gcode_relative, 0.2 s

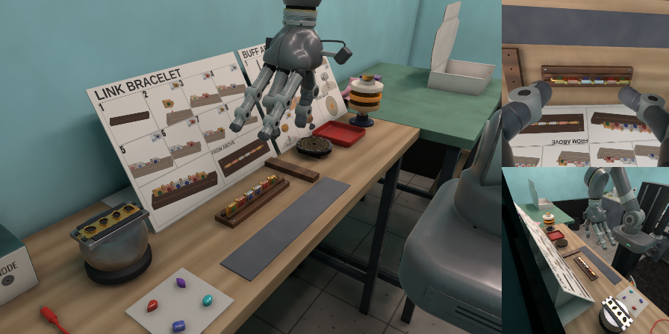R 444 11 197, 0 11 -99, 0 99 11, 69, tips 0 -47 176, 30 125 157, 0 45 178, -30 125 157. Camera 79 600 473, 54 -69 -48, -79 -61 0

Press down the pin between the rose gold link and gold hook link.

M2
